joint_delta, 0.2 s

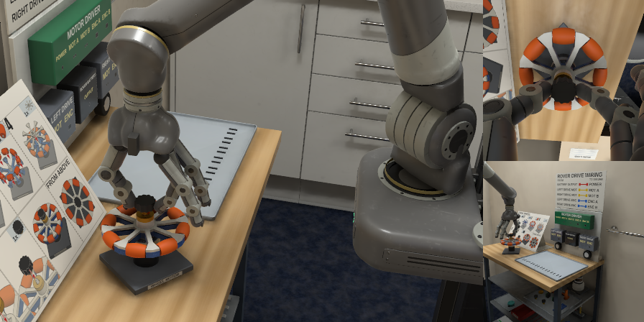R joints -42 18 -28 112 -7 62 172, 515 151 941, 0 0 -100, -100 -1 0, 29, tips 0 -27 175, 30 95 176, 0 25 178, -30 95 176. Torso joints 680. Camera 221 1160 1640, 12 -85 -51, -99 -16 5

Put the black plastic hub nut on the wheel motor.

R502500503500500499491485t500508498i500500500m500489496r500500500
